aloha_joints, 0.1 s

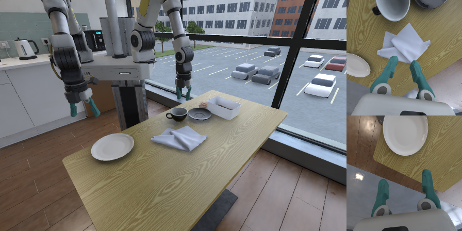R joints -23 42 3 92 -3 46 27, 474 17 998, 0 0 -100, 0 100 0, 72. L joints 49 23 2 135 -1 22 -68, 258 388 966, 0 -1 -100, 38 93 -1, 27. Torso joints 754. Camera 994 358 1288, -86 -3 -50, -2 100 -2
[0.856, 0.408, 0.037, 2.355, -0.024, 0.384, -1.186, 0.37, -0.402, 0.728, 0.050, 1.603, -0.046, 0.811, 0.471, 1.00, 0.754]

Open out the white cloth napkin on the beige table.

[0.965, 0.625, 0.047, 2.305, -0.140, 0.214, -1.421, 0.30, -0.402, 0.728, 0.050, 1.603, -0.046, 0.812, 0.471, 1.00, 0.754]
